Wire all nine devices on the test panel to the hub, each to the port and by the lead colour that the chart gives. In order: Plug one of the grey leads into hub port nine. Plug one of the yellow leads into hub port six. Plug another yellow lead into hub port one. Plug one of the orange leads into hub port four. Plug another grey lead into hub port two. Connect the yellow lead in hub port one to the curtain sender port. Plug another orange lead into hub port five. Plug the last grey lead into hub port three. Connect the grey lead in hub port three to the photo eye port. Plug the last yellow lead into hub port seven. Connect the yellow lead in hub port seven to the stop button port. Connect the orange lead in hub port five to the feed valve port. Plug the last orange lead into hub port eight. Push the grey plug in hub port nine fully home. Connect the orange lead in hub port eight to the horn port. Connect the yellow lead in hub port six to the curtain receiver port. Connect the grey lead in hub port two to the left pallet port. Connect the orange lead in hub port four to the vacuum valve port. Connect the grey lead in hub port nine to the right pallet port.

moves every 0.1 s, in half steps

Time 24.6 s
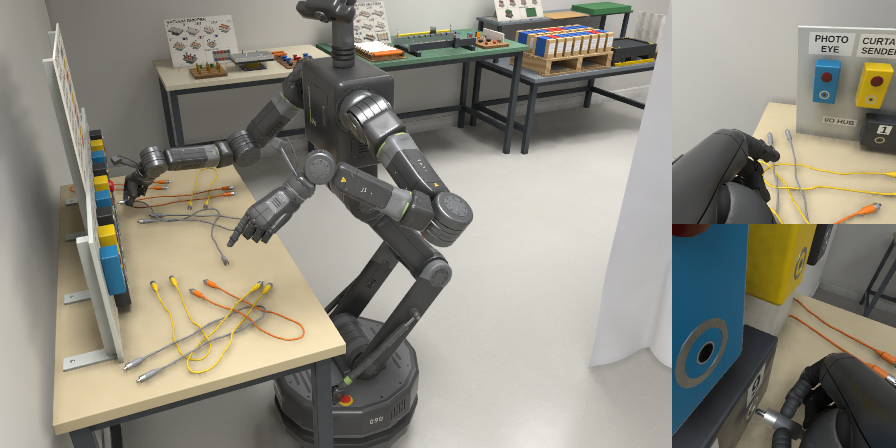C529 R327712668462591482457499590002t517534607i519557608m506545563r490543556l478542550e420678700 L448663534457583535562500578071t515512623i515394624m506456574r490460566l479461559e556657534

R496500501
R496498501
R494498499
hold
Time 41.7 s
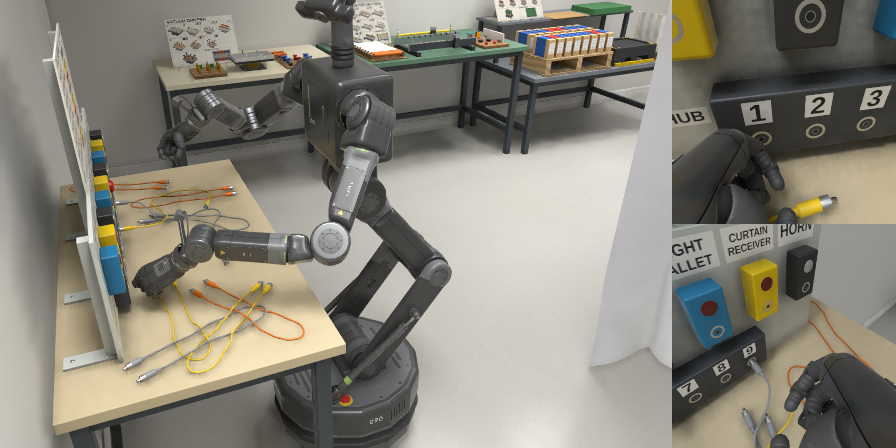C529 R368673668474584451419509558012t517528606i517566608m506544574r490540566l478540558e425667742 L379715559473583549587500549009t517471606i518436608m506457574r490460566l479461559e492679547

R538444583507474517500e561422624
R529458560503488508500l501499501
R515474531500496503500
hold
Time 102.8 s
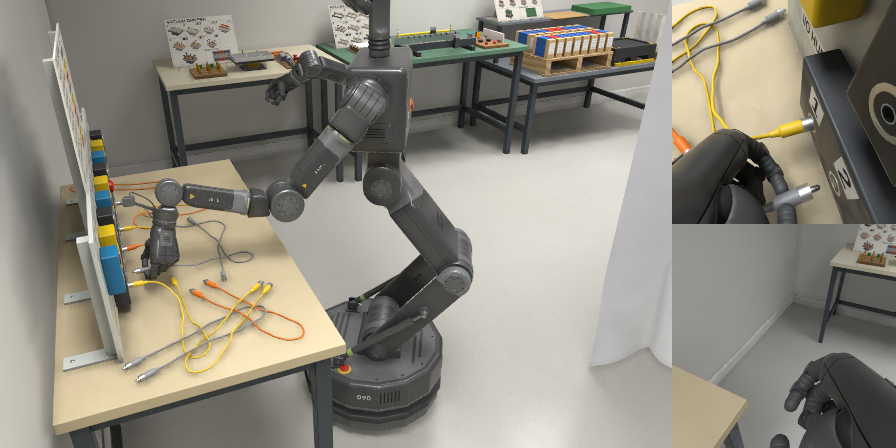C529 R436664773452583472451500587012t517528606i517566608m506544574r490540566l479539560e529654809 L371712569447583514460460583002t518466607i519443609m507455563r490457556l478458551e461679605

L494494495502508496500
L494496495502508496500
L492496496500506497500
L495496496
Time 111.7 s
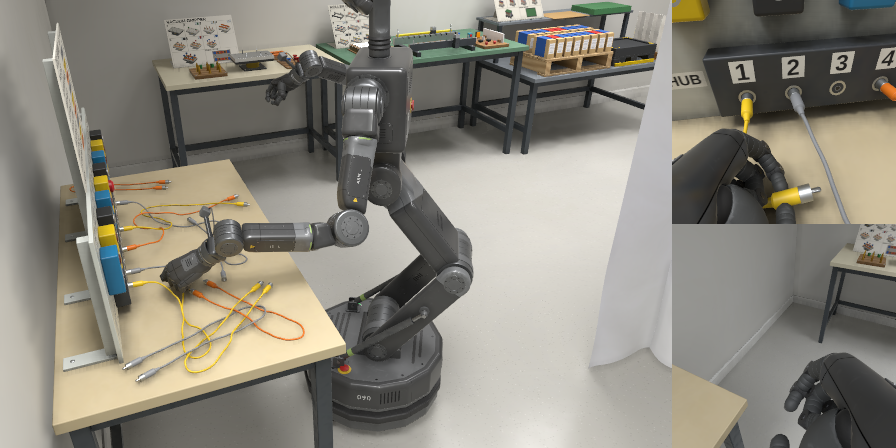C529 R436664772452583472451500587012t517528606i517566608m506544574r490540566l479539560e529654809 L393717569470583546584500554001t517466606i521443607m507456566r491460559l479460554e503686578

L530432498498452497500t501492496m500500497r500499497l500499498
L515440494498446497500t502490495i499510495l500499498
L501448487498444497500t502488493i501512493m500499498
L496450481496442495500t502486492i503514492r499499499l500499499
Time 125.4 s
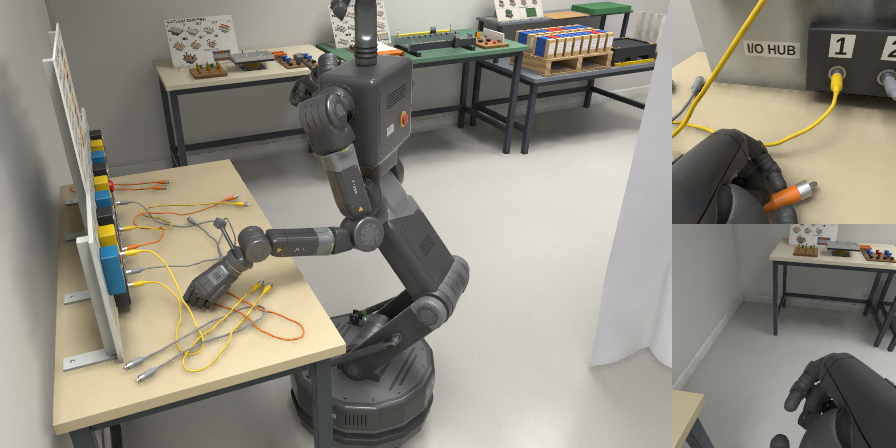C529 R455664771446583487478500597012t517528606i517566608m506544574r490540566l479539560e555654779 L405723555456583534562500579004t518468606i518441608m507456574r490460566l479461559e512697591

Lt500498499i500504498
Lt501490495i502510494m500500497r500499498l500499498
Lt502483492i503515491r500500497l501500497
Lt502483491i503516490m500500497r500500497l501499497
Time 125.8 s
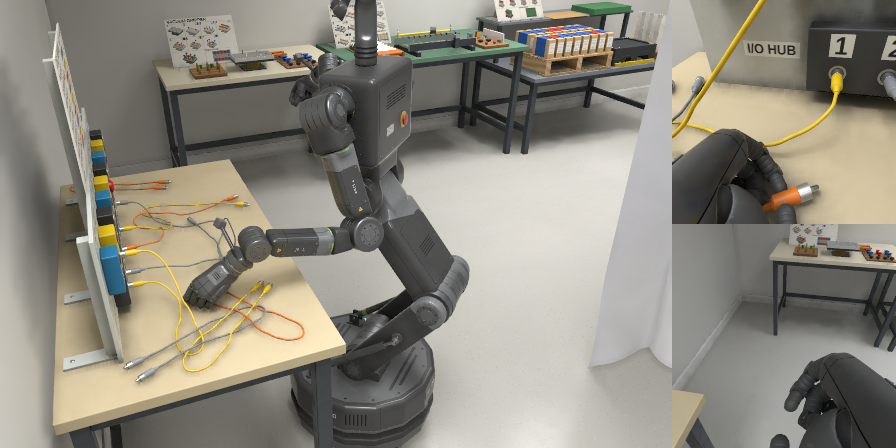C529 R455664771446583487478500597012t517528606i517566608m506544574r490540566l479539560e555654779 L405723555456583534562501579002t518467606i519443607m507456571r490460564l479461557e512697591

Lm500500497r500500497l501499497
Lt502483492m500500497r500500497
Lm500500497r500500497l500500498
L497494500m500500497r500500497l500500498
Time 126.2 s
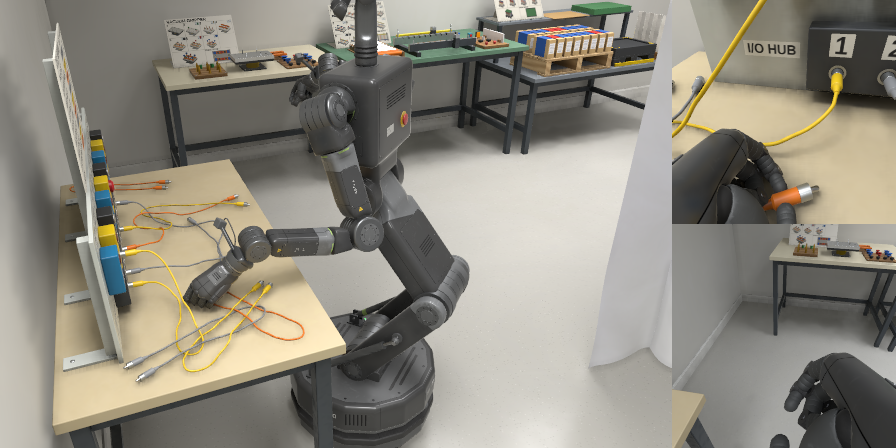C529 R455664771446583487478500597012t517528606i517566608m506544574r490540566l479539560e555654779 L405723555456583534562500579001t518466606i519443608m507456568r490460560l479460554e512697591

L497474500501498502500
L486446498503496500500t502485492i503515491m500500497r500499497l500499498
L469422498505492496500t502489495i502511494m500500497l500499498
L444414501509484491500t501492496i501509496m500500497
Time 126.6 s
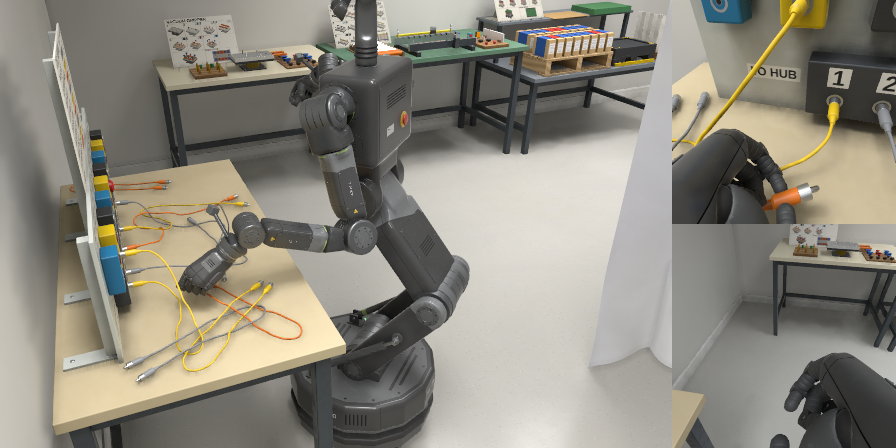C529 R456664771446583487478500597012t517528606i517566608m506544574r490540566l479539560e555654779 L401711555456583534558498581001t517466606i519443608m507456564r490459557l478459551e507698589

L421424508514472485500t501490495i502510494m500499498r500499499l500499499e374510470
L404438518519462481500t502488494i502512493e350504481
L398454530523456481500t502487493i503514492r499499499e341494502
L400470546527452483500t502484491i501516490r499499499e348488529
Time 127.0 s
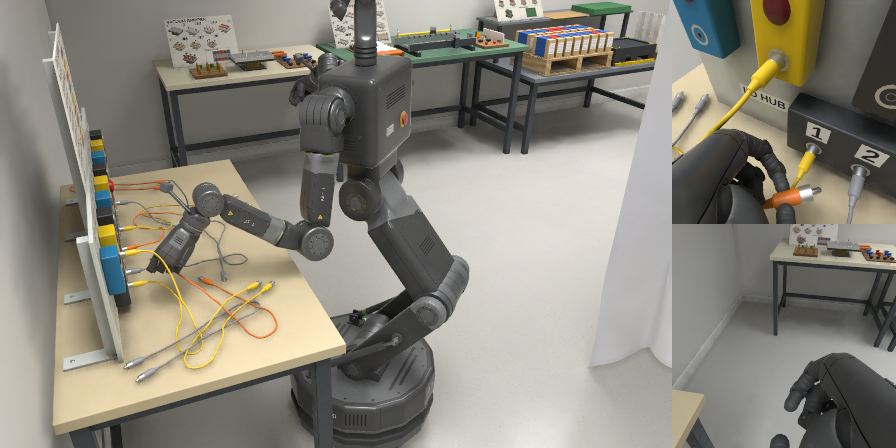C529 R455664771446583487478500597012t517528606i517566608m506544574r490540566l479539560e555654779 L382700559456583535532479592002t517466606i520443608m507455563r490458556l478458551e479699586

L411486565528452484500t502483490i501517489
L427498583528454487500t503483490
L442508597529456489500r500499500e424482575
L458516605530454490500t502486493i502514492e449484579
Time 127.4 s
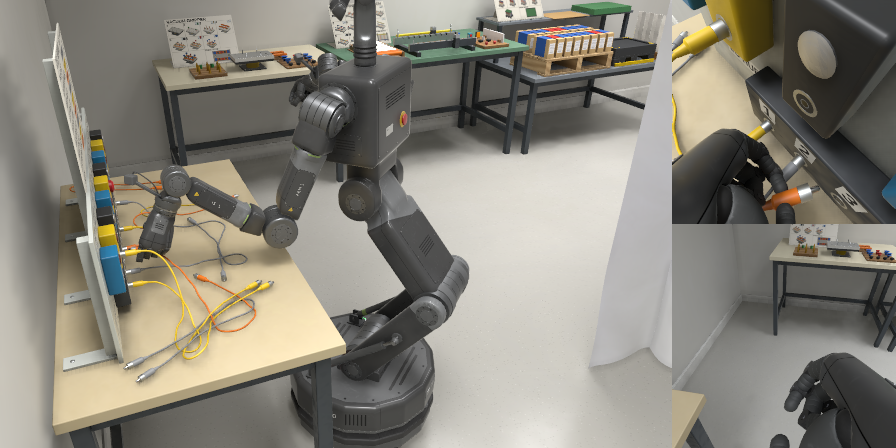C529 R455664771446583487478500597012t517528606i517566608m506544574r490540566l479539560e555654779 L368700577451579536499458591002t517466606i519443608m507455563r490457556l478458551e456695598

L470522608530454493500t502490495i502511494r500499499e466486589
L477526611529456496500t501492496i501509495e480488599
L478530613529458499500e490486599
L476532606523464501500t502492496e496484587
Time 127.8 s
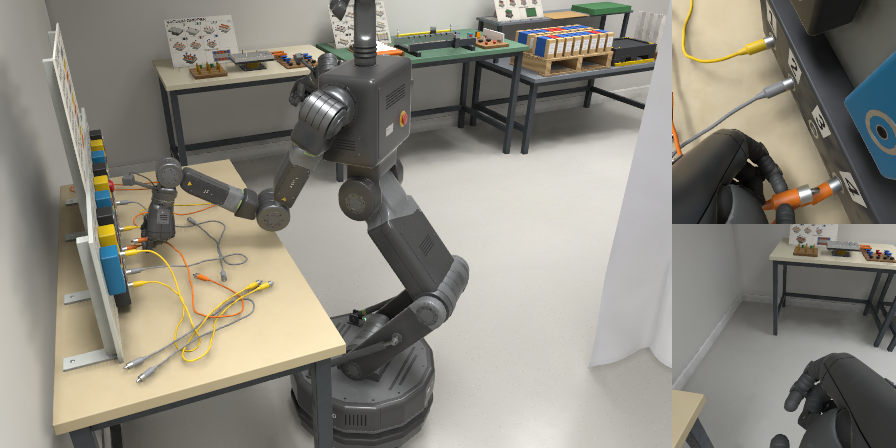C529 R455664771446583487478500597012t517528606i517566608m506544574r490540566l479539560e555654779 L362706599441573535471441575002t516466606i518443608m507455563r490457555l478458551e451692618

L469532600517476503500e497488557
L465528575511486502500e491492519
L462522543e481490501
L466514515e480488497
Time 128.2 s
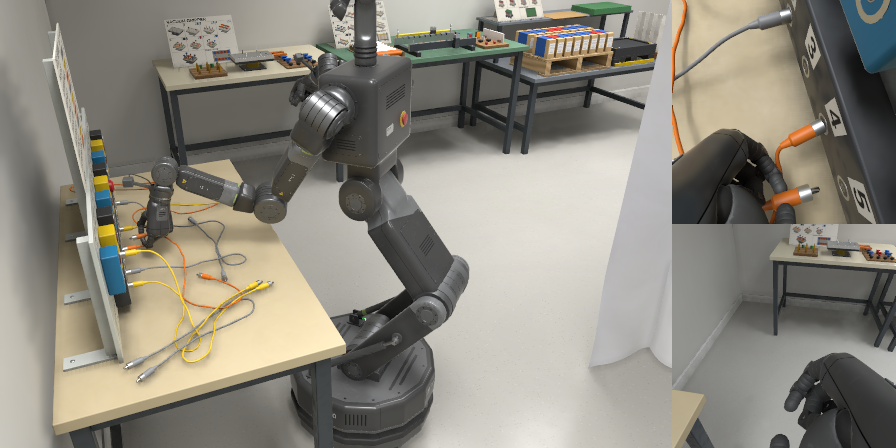C529 R455664771446583487478500597012t517528606i517566608m506544574r490540566l479539560e555654779 L355711612438570534465436569002t517466606i518443608m507455563r490457555l478458551e449690624

hold
L492502499t501490495i502511494
Lt502488494i503512493
Lt502487493i503514492
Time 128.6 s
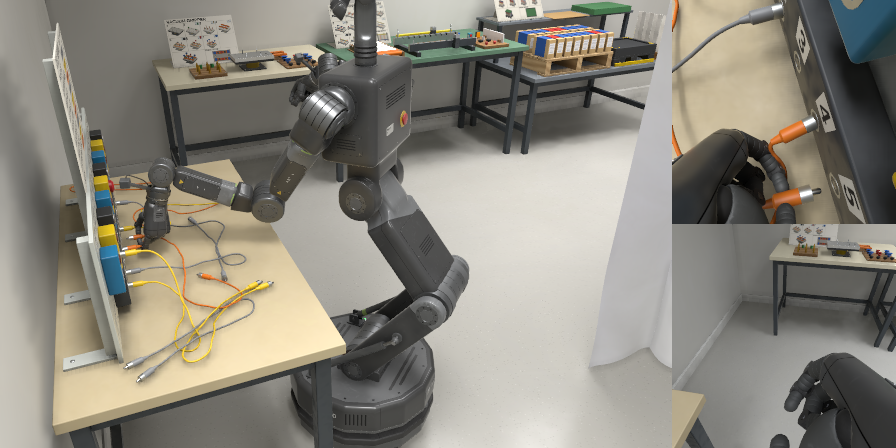C529 R455664771446583487478500597012t517528606i517566608m506544574r490540566l479539560e555654779 L354712613438571534465436568002t517466607i523443609m507455563r490457555l478458551e447689624

Lt502485492i501516490
Lt503483490
Lt503482490i502517489
hold
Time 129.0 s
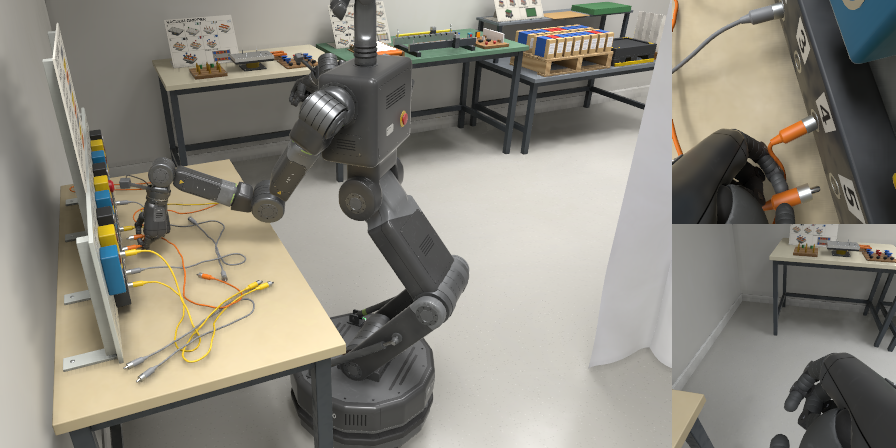C529 R455664771446583487478500597012t517528606i517566608m506544574r490540566l479539560e555654779 L353712613437570534465436568001t516466606i519443609m507455563r490457555l478458551e447689624

hold
hold
hold
hold
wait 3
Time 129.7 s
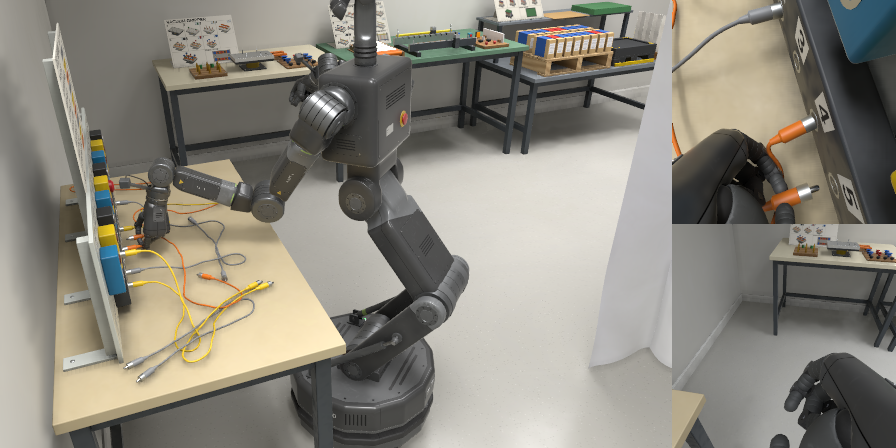C529 R455664771446583487478500597012t517528606i517566608m506544574r490540566l479539560e555654779 L353712613437570534465436568001t516466606i519443609m507455563r490457555l478458551e447689624

L495498496499504498500
L494496495500508497500
L491496494500510497500
L490496493502508499500
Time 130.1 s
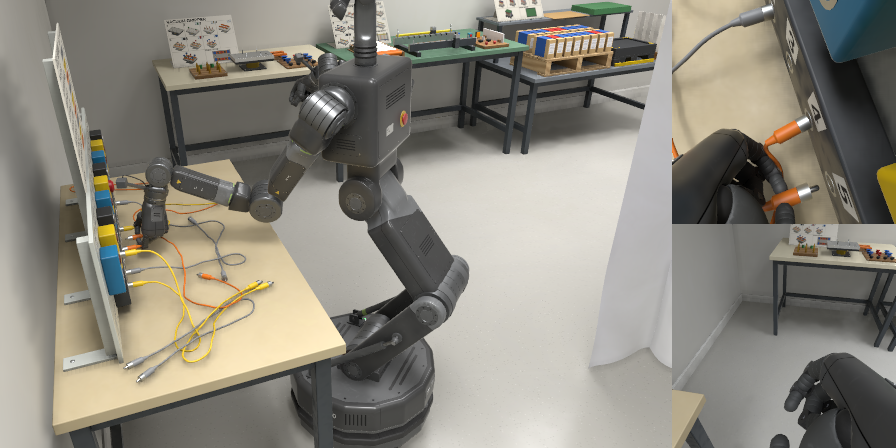C529 R455664771446583487478500597012t517528606i517566608m506544574r490540566l479539560e555654779 L353711613440571536467437570001t516465606i518443609m507455563r490457555l478458551e446688623

L487496492502506499500
hold
L490496493500504500500
hold
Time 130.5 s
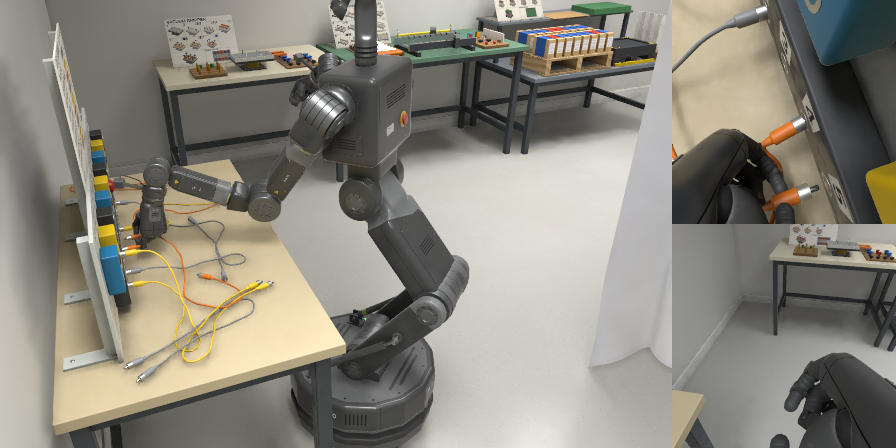C529 R455664771446583487478500597012t517528606i517566608m506544574r490540566l479539560e555654779 L352711612441572538467436570001t517465606i518443609m507455563r490457555l478458551e445688623

hold
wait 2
L491496494498506501500
L489496491498508501500
L487496489
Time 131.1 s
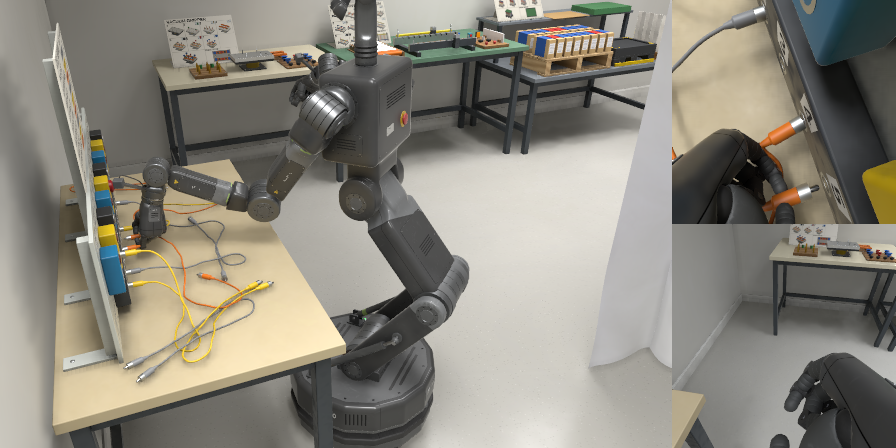C529 R455664771446583487478500597012t517528606i517566608m506544574r490540566l479539560e555654779 L352711612442572538468436570001t517465606i518443609m507455563r490457555l478458551e444688622

L486494491500506503500
L483494490
L482496489
L479496488
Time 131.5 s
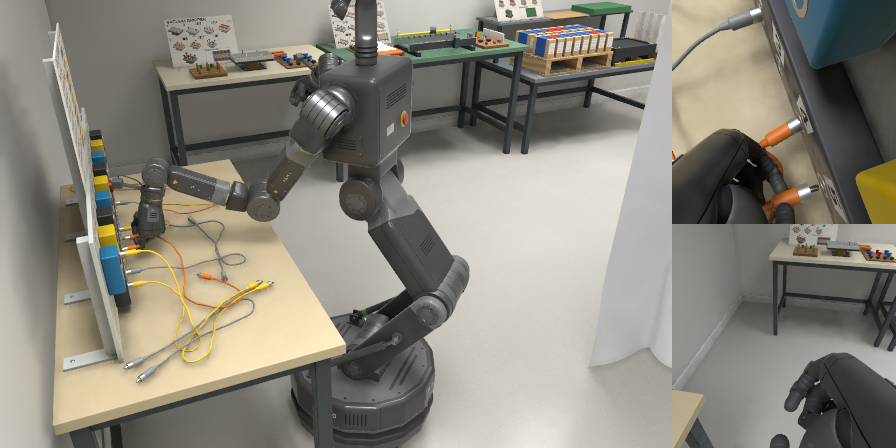C529 R456664771446583487478500597012t517528606i517566608m506544574r490540566l479539560e555654779 L351711612442571539468436570001t517465606i518443609m507455563r490457555l478458551e444687622

L479496488498504501500
L478496487498502504500
L476496488498500507500
L475496486498500507500
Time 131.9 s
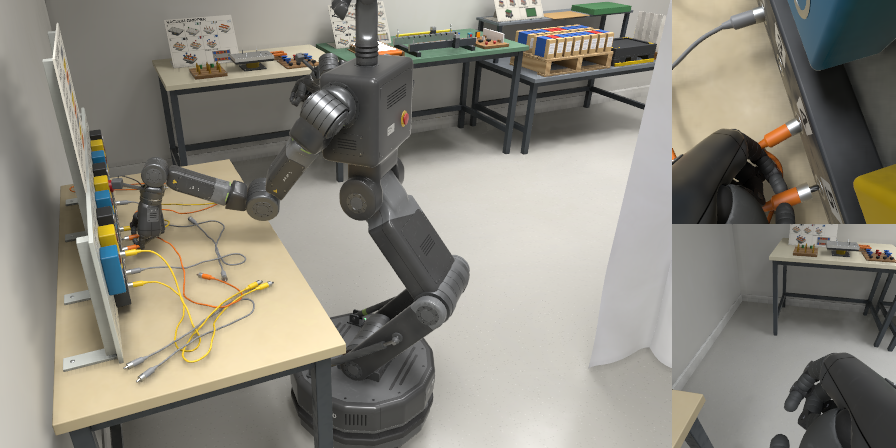C529 R456664771446583487478500597012t517528606i517566608m506544574r490540566l479539560e555654779 L350711612439571536466436569001t517465606i518443609m507455563r490457555l478458551e443687623

L475494486498500504500
L475494486498500504500
L472494486498502507500
L472496486498504507500
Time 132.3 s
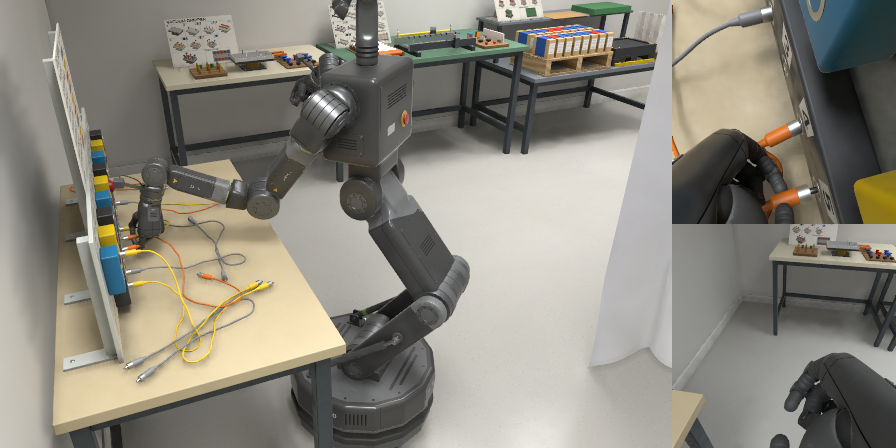C529 R456664771446583487478500597012t517528606i517566608m506544574r490540566l479539560e555654779 L349711611436570532463436567001t516465606i518442609m507455563r490457555l478458551e443687624

L472496486498504504500
L471494484498506504500
L471494484
L470494482
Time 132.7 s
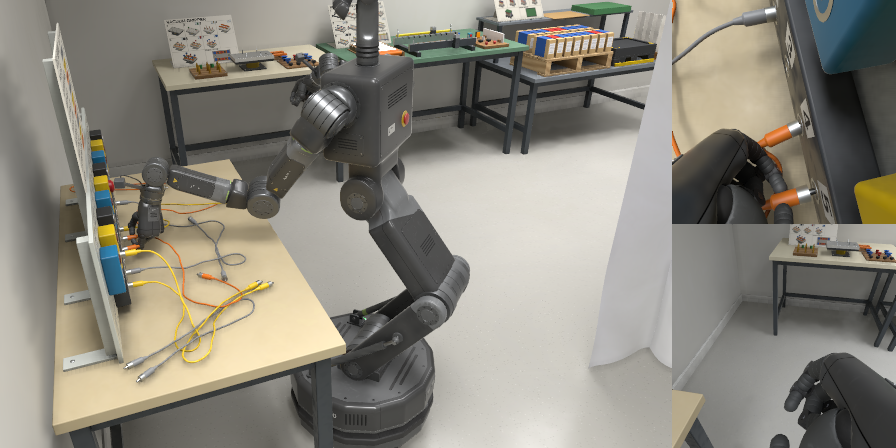C529 R456664771445583487478500597012t517528606i517566608m506544574r490540566l479539560e554654779 L349711611435570530462436566001t515465606i518442609m507455563r490457555l478458551e443687624

hold
L470494482
hold
hold
